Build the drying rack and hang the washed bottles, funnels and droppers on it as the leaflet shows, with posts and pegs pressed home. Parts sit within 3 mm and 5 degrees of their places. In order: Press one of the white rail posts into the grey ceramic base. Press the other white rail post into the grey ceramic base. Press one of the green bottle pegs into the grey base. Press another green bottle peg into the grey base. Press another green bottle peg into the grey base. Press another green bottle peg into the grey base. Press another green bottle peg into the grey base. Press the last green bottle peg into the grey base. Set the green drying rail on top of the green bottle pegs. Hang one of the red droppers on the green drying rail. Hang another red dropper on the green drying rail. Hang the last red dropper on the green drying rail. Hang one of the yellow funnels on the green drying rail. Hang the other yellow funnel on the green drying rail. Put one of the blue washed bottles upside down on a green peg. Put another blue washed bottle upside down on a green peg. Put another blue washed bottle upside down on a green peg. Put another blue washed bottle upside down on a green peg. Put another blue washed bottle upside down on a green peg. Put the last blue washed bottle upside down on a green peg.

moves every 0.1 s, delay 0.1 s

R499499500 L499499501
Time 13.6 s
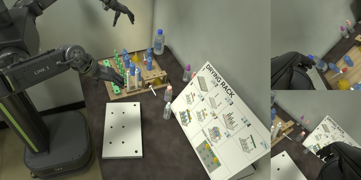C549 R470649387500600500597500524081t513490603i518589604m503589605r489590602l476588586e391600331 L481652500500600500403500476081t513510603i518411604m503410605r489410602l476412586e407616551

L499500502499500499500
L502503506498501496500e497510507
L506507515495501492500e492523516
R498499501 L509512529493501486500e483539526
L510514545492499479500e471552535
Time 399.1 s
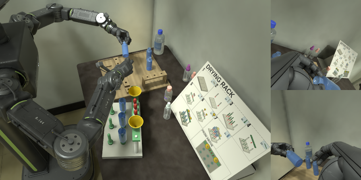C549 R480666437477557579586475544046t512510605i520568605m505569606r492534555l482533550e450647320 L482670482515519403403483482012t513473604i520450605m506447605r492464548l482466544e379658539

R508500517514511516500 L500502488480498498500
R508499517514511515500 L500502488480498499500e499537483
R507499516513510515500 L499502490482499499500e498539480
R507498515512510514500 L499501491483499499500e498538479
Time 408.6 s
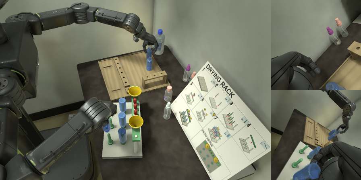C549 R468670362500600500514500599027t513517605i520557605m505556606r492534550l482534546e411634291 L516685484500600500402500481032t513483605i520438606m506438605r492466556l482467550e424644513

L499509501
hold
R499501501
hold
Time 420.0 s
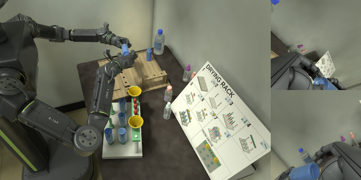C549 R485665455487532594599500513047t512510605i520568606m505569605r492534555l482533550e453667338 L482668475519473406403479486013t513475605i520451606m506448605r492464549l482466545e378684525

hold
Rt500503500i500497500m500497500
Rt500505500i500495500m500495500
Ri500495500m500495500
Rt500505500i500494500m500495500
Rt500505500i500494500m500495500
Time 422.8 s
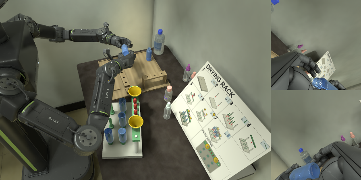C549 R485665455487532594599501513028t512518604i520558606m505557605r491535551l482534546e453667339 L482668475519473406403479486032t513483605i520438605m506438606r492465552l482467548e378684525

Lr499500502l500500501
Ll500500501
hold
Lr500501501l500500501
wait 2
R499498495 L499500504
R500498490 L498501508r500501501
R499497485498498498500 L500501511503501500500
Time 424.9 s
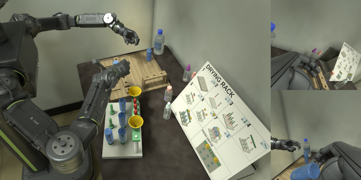C549 R477663430476565572586480547027t513517605i520558605m505557605r491535550l482534545e446639315 L492672486514525404403483482032t513483605i520438605m506438606r491466556l482468550e389666532

R488496472487486488500 L514503510522502502500
R488496472487486488500 L514503510522502502500
R488497471487486488500 L513502511522501502500
R488498471487486488500t500508499 L513502510522501501500
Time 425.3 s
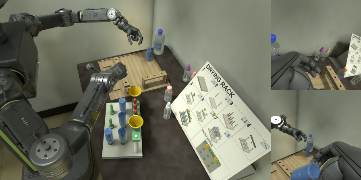C549 R473663419477578558575476562027t513517605i520558605m505557605r491535550l482534545e441633309 L497675490511548413403486480032t513483605i520438605m506438606r491466556l482468550e395660532

R489498472487486487500e485493488 L513502509522501501500
R491499472486486487500 L513503509522502502500
R493499473486486487500 L513503508522502502500
R495500473486486488500 L514503509522502502500
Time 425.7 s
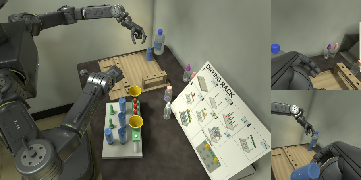C549 R470663409481589542560477576027t512517605i520557605m505557605r491535550l482534545e435631304 L501676494509569428403490479032t513483605i520438605m506438606r491466556l482468550e401656531

R495500474487486488500 L514503508522501501500
R495500473487486488500 L514503508522501501500e520484490
R494501473487487488500 L514502508522501501500
R494501473487487488500 L513502508522502502500
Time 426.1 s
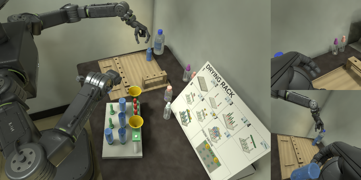C549 R469663400490596525544482588027t512517605i520557605m505557605r491535550l482534545e431631301 L506678497506585447403493478032t513483605i520438605m506438606r491466556l482468550e407651528

R494502473487487487500 L513503508522502502500
R494501473487487487500 L513503508522502502500
R494502474487487488500 L513503508522501501500
R495503477488488490500 L512503507521501501500
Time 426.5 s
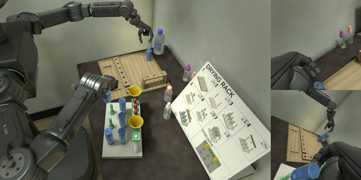C549 R468664390502599510528490595027t512517605i520557605m505557605r491535550l482534545e426631298 L511680501502595470402496479032t513483605i520438605m506438606r491466556l482468550e413647524

R496504482490490491500 L511504507520501501500
R497508487493493494500 L510506506517501501500
R498512492496496496500 L507510505514501501500
R499517496 L504514503
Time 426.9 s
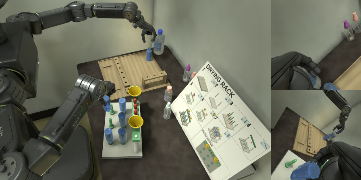C549 R467665383512599499516499599027t512517605i520557605m505557605r491535550l482534545e423632296 L515682504501600492402499480032t513483605i520438605m506438606r491466556l482468550e418644519

R501520499 L501517502
R501519500 L500518501
R501516501 L499515501
L499509500
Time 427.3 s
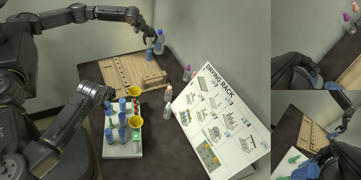C549 R467672382513599498514500599027t512517605i520557605m505557605r491535550l482534545e422633296 L517687505500600500402500481032t513483605i520438605m506438606r491466556l482468550e420646517

R499504500 L498504500
hold
hold
hold
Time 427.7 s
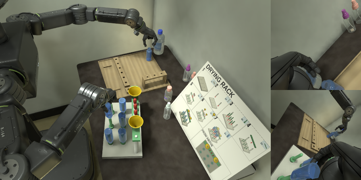C549 R467674382514599498514500599027t512517605i520557605m505557605r491535550l482534545e422633296 L517690505500600500402500481032t513483605i520438605m506438606r491466556l482468550e420647517

hold
hold
R499499501 L499499501
R499499502
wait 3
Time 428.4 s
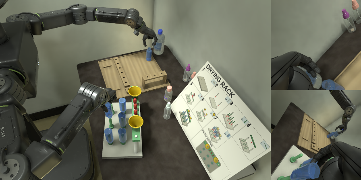C549 R468674382513599498514500599027t512517605i520557605m505557605r491535550l482534545e423633296 L517690506500600500402500481032t513483605i520438605m506438606r491466556l482468550e420647517

R499500500499500501500 L499501501
R500500500 L499502501
R500501500499500502500 L499504500
R501501501499500502500 L499504500
R500502501499500502500 L499505500
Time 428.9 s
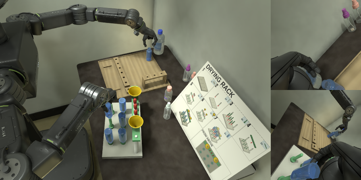C549 R468674382512599497514501599027t512517605i520557605m505557605r491535550l482534545e423633296 L517690506500600500402500481032t513483605i520438605m506438606r491466556l482468550e420648517

R500503501499500502500 L500505500
R500505501 L500505501
R500507501 L499505501
R499509501 L498505501
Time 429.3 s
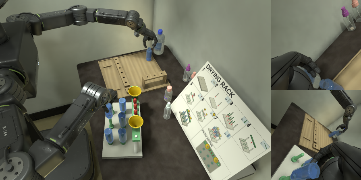C549 R468676382510599496514502599027t512517605i520557605m505557605r491535550l482534545e425633297 L517692506500600500402500481032t513483605i520438605m506438606r491466556l482468550e420649517

R499510500 L498504501
R498513500 L499503500
R499515500 L499503500
R499518500 L499504500
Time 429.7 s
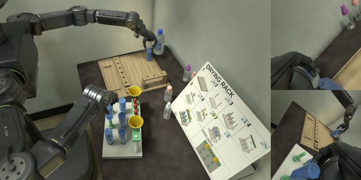C549 R468679382510599496514503599027t512517605i520557605m505557605r491535550l482534545e425634297 L517694506500600500402500481032t513483605i520438605m506438606r491466556l482468550e420649517

R499519500 L498504501
R499521500 L498504500
R499520500 L499503500
R499517500 L499503500
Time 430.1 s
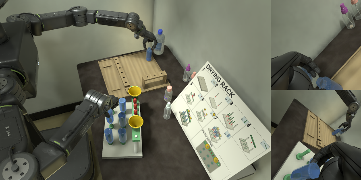C549 R468686382509599496514503599027t512517605i520557605m505557605r491535550l482534545e425635297 L517695506500600500402500481032t513483605i520438605m506438606r491466556l482468550e420650517

R499513500 L499503500
R498509500 L498503500
R498507500 L498503500
hold
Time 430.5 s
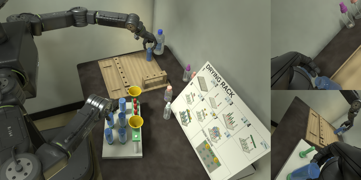C549 R468691382509599496514503599027t512517605i520557605m505557605r491535550l482534545e425637297 L517697506500600500402500481032t513483605i520438605m506438606r491466556l482468550e420651516

hold
hold
hold
Rt501504499i500497500m500499500 Lt500494500i500505500m499506500
Rt501500500i500499500m500499500
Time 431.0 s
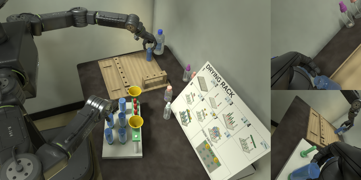C549 R468692382510599496514503599027t512517605i520557605m505557605r491535550l482534545e425637297 L517697506500600500402500481032t513483605i520438605m506439606r491466556l482468550e419651516

Rt500499500i500501500m500501500 Lt500494500i500505500m500506500
Rt500499500i500502500m500502500 Lt500495500i500505500m500506500
Rt500498500i500503500m500503500 Lt500495500i500505500m500506500
Rt500497500i500503500m500503500 Lt500495500i500505500m500506500
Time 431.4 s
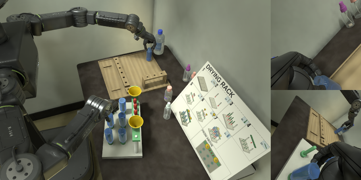C549 R468692382510599496514503599031t512516605i520559606m505558605r491535550l482534545e425637297 L517697506500600500402500481017t513475605i520445605m505447606r491466556l482468550e419651516

Rt500493500i500508500m500509500r500500502l500500501 Lt500500499i500505500m500501499
Rt500495500i500508500r500499503 Li500505500m500500499
Rr500498503l500500501 Lt500495499i500501500m500503499
Rm500503501r500499503l500500501 Lt501489498i499501499m500505499r500500499l500499499
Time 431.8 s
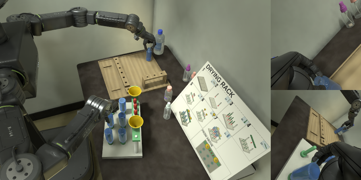C549 R468692382510599496514503599045t512510605i520568606m505567605r491534552l481534546e425637297 L517697506500600500402500481015t513476605i521450606m505448605r491466556l482468550e419651516

Rl500500501 Lt501490498r500500497l501500498
Rt501500500m500501500l500500501 Li499502499
Rr500501501l501500501 Li499503499m500505498r500500497l500500498
Rl501500501 Lt500493498l500500498
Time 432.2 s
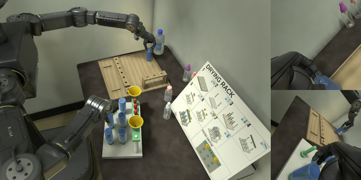C549 R468692382510599496514503599047t513509605i520569606m505569605r491534555l482534548e425637297 L517697506500600500402500481013t513474605i520448605m505449606r491466552l482467547e419651517

Rl500500501 Lt500492498r500500498
Rr500500501l500500501 Lr500499498l500499499
Rl500500501 Ll500499499
Li500504499m499505498l500499499
L499499500r500499499l500499499
R499496500l501499501 L499495500
R499492500 L499489501t501491498m500505498r500499499e502492500
R499489500 L499480501l500500499
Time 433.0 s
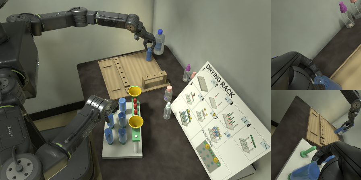C549 R468692382510599496514503599047t513510605i520569606m505569605r491534556l482533550e425637297 L517697506500600500402500481012t513474605i520449605m505449605r491465550l482465545e420651516

R498487500 L499472501r500500499
R497484500 L500463500
R497480500 L499458499
R497475501 L497460498497500500500
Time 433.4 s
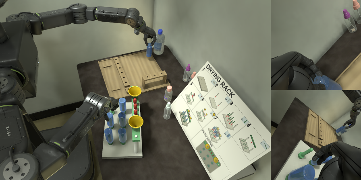C549 R468687382510599496514503599047t513510605i520569606m505569605r491534556l482533550e425636297 L517687506500600500402500481012t513474605i520449605m505449605r492465549l482466544e420647517

R497472503500501501500 L493468497492500500500
R499474509503504503500 L490478495486499499500
R501480515506507506500 L486488493482499498500
R503484520510510509500 L485494491479498498500
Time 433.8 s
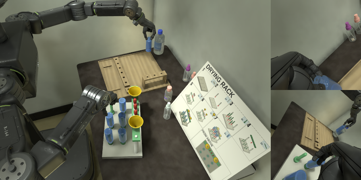C549 R467679384508600497517501599047t513510605i520569606m505569605r491534556l482533550e425634297 L515677504501599490402499480012t513474605i520449605m505449605r492465549l482466544e419643519

R504486524512512511500 L484497490478498498500
R504487526512514512500e514495509 L484497489477498498500e483509514
R504487526512514512500 L484497489477498498500
R504487526513514512500 L484496490477498498500
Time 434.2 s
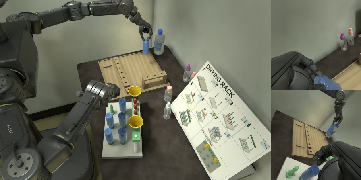C549 R468674392495599510531492595047t513510605i520569606m505569605r491534556l482533550e429633299 L510676500504594465402496478012t513474605i520449605m505449605r492465549l482466544e413646524

R504487526513514512500 L484496490477498498500
R503488527513514512500 L484496489477499498500
R503489527513514512500 L483497489477499499500
R504489527513514512500 L483497489477499499500
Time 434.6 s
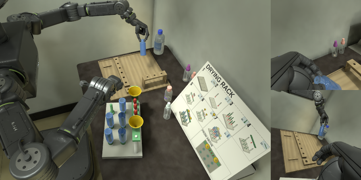C549 R470670401484595526547484587047t513510605i520569606m505569605r491534556l482533550e433632302 L505674495507581442403493478012t513474605i520449605m505449605r492465549l482466544e407650528

R506490528513514512500 L484496489477498498500
R507491528513514512500 L484496489477498498500
R508493529513514512500 L483497489477498498500
R508495528513514512500 L483498488477498498500
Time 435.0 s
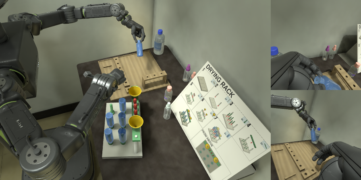C549 R472667411477587542563481575047t513510605i520569606m505569605r491534556l482533550e437632306 L500673491510563423403489478012t513474605i520449605m505449605r492465549l482466544e400655531

R509497528513515512500 L484498488478499498500
R510498528513515512500 L484498487478499498500
R511498528513514512500 L485498487477499498500
R511498529513514512500 L484499488477498498500
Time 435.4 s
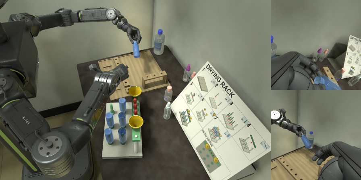C549 R475665422473576559578481560047t513510605i520569606m505569605r491534556l482533550e443633310 L495671486513542410403486480012t513474605i520449605m505449605r492465549l482466544e394661532

R511498529513514512500 L484499488477498498500t499491498m500506498
R511498528512514511500 L484498489477498498500e483519497
R511498528512514511500 L484498488477498498500
R511499528513515512500 L484497487477498498500
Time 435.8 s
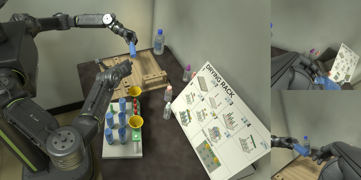C549 R479664432473563573588485545047t513510605i520569606m505569605r491534556l482533550e448637317 L490670482516516403403483482012t512474605i520449605m505450606r492465549l482466544e388668532

R512499529513515512500 L484498487478499498500
R511499528513515511500e511533525 L485498487479499498500
R510498526512514510500e509531525 L486499488480499498500
R509497521510512509500e507527522 L488499489482499499500
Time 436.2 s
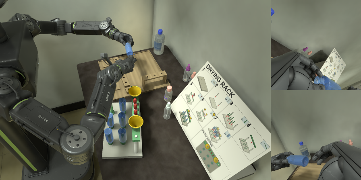C549 R483664442478549585596493528047t513510605i520569606m505569605r491534556l482533550e452647324 L485669478518491402403480484012t512474605i520449605m505450606r492465549l482466544e382675530

R507497517508510508500 L490499491485499499500
R505498512506507506500 L492499493489499499500
R503499508505505503500 L494498495493499499500t501491497
hold
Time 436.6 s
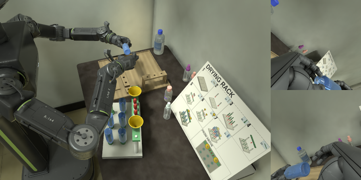C549 R486663448484539591598500518047t513510605i520569606m505569605r491534556l482533550e454655331 L482668476519475405403479486012t512474605i520449605m505450606r492465549l482466544e378683526

hold
R499499500
R499499500
hold
hold
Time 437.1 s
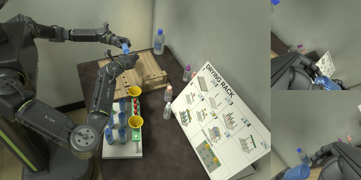C549 R486663449485537592599500516047t513510605i520569606m505569605r491534556l482533550e454657332 L482668475519473406403479487012t513474605i520449605m505450606r492465549l482466544e377684525

hold
hold
L499499498
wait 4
R498498503500500501500
R497498507
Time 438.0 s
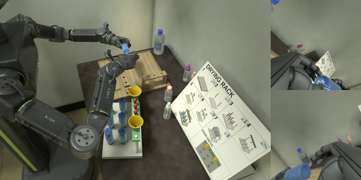C549 R486663449485537592599500516047t513510605i520569606m505569605r491534556l482533550e454657332 L482668475519473406403479487012t513474605i520449605m505450606r492465549l482466544e377684525

R497498512
R497499514
R497501514
R498502512
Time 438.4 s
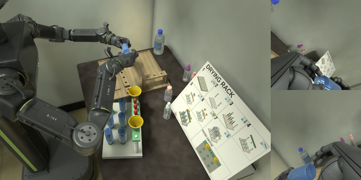C549 R485662453485537592599501516047t513510605i520569606m505569605r491534556l482533550e456658335 L482668475519473406403479487012t513474605i520449605m505450606r492465549l482466544e377684525

hold
hold
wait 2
Rt500505500i500495500m500495500
R499499500
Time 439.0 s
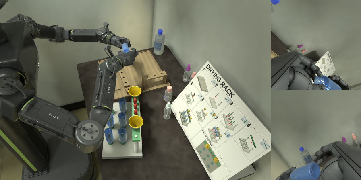C549 R485663456485537592599501516047t513510605i520569606m505569605r491534556l482533550e456659338 L482668475519473406403479487012t513474605i520449605m505450606r492465549l482466544e377684525

Ri500495500m500495500
Rt500504500i500494500m500495500
Rt500505500i500494500m500495500
Ri500494500m500495500
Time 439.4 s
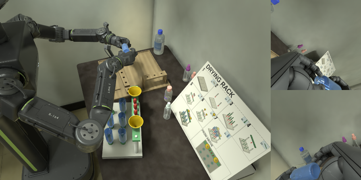C549 R485663456485537592599501516035t513515605i520562606m505562605r491534556l482533550e457659339 L482668475519473406403479487012t513474605i520449605m505450606r492465549l482466544e377684525

Rt500505500i500493500m500495500
Rt500500499i499499499m500495500
Rt500504499i499497499m500499500
Rt500509498i499496499m500499499r500500498l500500499
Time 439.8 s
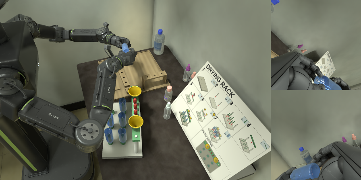C549 R485663456485537592599501516029t513516605i520557606m505557606r491534556l482533550e457659339 L482668475519473406403479487012t513474605i520449605m505450606r492465549l482466544e377684525

Rl500500498
Rr500500497
Rm500498499l500500498
Rt501507499m500497499r500500498l500500498
Lt501493499m500505498
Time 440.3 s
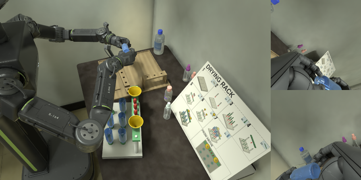C549 R485663456485537592599501516028t512518604i520558606m505558605r492534553l482533547e457659339 L482668475519473406403479487012t513474605i520449605m505450606r492465549l482466544e377684525

Ri499495499r500500498l500501498 Lt500498500i500501500m500502500
Lt500501500i500499500m500499500
Li500498500m500498500
Lt500501500i500498500m500498500
Ri500495499r500501499 Lt500502500i500497500m500497500
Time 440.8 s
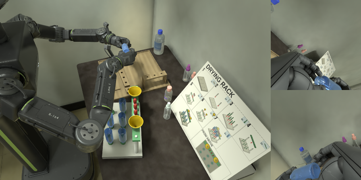C549 R485663456485537592599501516028t513517604i520558606m505558605r492534551l482534545e457659339 L482668475519473406403479487016t513476605i520448605m505448606r492465549l482466544e377684525

Lt500505500i500494500m500493500r500500501l500500501
Lt500507499i500492500m500491499r500502502l500500502
Lr500502503l501501504
Lr500502503
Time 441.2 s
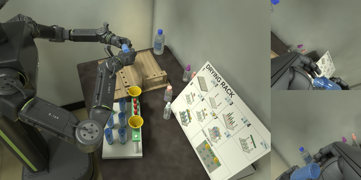C549 R485663456485537592599501516028t513517604i520558606m505558605r492534550l482534545e457659339 L482668475519473406403479487029t513481605i520441605m505440605r492466550l481466546e377684525

Lt500501500m500499500r500500502l501501502
Lr500500502l500501502
hold
Lr500500502
Ll500500501
hold
Lr500499501
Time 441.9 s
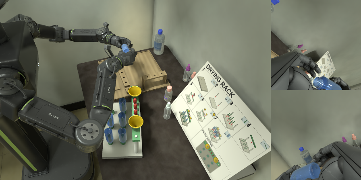C549 R485663456485537592599501516028t513517604i520558606m505558605r492534550l482534545e457659339 L482668475519473406403479487032t512483604i520439605m505438605r492466555l482467550e377684525

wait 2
R499498495 L499501503t500505500i499494500m500494500
R499497490500499499500 L498502507t500511500i499489500m500489500
R498496485498497498500 L497502510t500515500i500484500m500485500
R497497483496495496500 L497500511t500517500i500483500m500483500
